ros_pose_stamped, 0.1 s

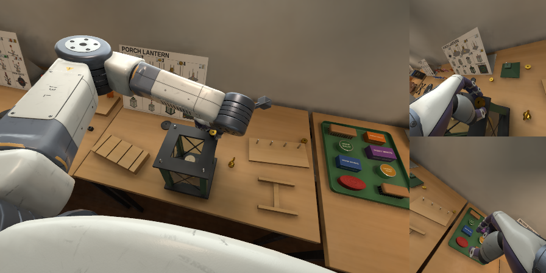R 416 -407 1107, 0 0 -100, 100 -2 0, 22, tips 15 21 124, 15 73 125, 6 43 74, -10 40 66, -21 40 59. L 462 73 984, 0 0 -100, -77 -64 0, 23, tips 15 -27 124, 23 -64 126, 6 -65 126, -10 -40 66, -21 -39 59. Base. Head 14 55. Camera 120 17 1454, 56 14 -82, 24 -97 0
right_pose: {position: {x: 0.4158, y: -0.4068, z: 1.1068}, orientation: {x: 0.715, y: 0.699, z: 0.000, w: 0.001}}
right_gripper: {position: 0.0222}
right_thumb: {thumb_x: 0.0150, thumb_y: 0.0211, thumb_z: 0.1243}
right_index: {index_x: 0.0150, index_y: 0.0733, index_z: 0.1249}
right_middle: {middle_x: 0.0060, middle_y: 0.0434, middle_z: 0.0740}
right_ring: {ring_x: -0.0102, ring_y: 0.0405, ring_z: 0.0660}
right_little: {little_x: -0.0212, little_y: 0.0395, little_z: 0.0594}
left_pose: {position: {x: 0.4624, y: 0.0726, z: 0.9838}, orientation: {x: 0.906, y: -0.423, z: 0.001, w: 0.002}}
left_gripper: {position: 0.0230}
left_thumb: {thumb_x: 0.0153, thumb_y: -0.0269, thumb_z: 0.1241}
left_index: {index_x: 0.0234, index_y: -0.0642, index_z: 0.1256}
left_middle: {middle_x: 0.0061, middle_y: -0.0655, middle_z: 0.1255}
left_ring: {ring_x: -0.0101, ring_y: -0.0401, ring_z: 0.0661}
left_little: {little_x: -0.0211, little_y: -0.0394, little_z: 0.0593}
base: {forward: 0.0000, left: 0.0000, turn_left: 0.000}
head: {pan: 0.240, tilt: 0.961}

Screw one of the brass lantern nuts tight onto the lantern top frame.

right_pose: {position: {x: 0.4159, y: -0.4069, z: 1.1068}, orientation: {x: 0.715, y: 0.699, z: 0.001, w: 0.001}}
right_gripper: {position: 0.0221}
right_thumb: {thumb_x: 0.0149, thumb_y: 0.0206, thumb_z: 0.1242}
right_index: {index_x: 0.0149, index_y: 0.0728, index_z: 0.1248}
right_middle: {middle_x: 0.0058, middle_y: 0.0440, middle_z: 0.0740}
right_ring: {ring_x: -0.0102, ring_y: 0.0401, ring_z: 0.0655}
right_little: {little_x: -0.0209, little_y: 0.0396, little_z: 0.0595}
left_pose: {position: {x: 0.4634, y: 0.0734, z: 0.9837}, orientation: {x: 0.807, y: -0.591, z: -0.001, w: 0.000}}
left_gripper: {position: 0.0214}
left_thumb: {thumb_x: 0.0148, thumb_y: -0.0293, thumb_z: 0.1236}
left_index: {index_x: 0.0234, index_y: -0.0633, index_z: 0.1256}
left_middle: {middle_x: 0.0061, middle_y: -0.0636, middle_z: 0.1250}
left_ring: {ring_x: -0.0102, ring_y: -0.0402, ring_z: 0.0657}
left_little: {little_x: -0.0216, little_y: -0.0395, little_z: 0.0587}
